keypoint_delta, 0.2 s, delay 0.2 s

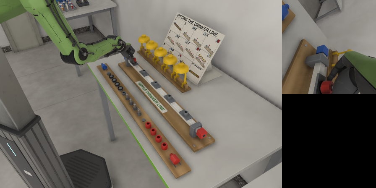R -93 687 1173, 53 85 4, -8 0 100, 20, tips 15 23 125, 15 71 125, 6 44 74, -10 40 66. Base. Camera 786, -4 63 77, 100 7 0

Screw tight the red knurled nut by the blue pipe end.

R500501499501498506501498497t501505500i500497500m500500500r500500500 B500500500
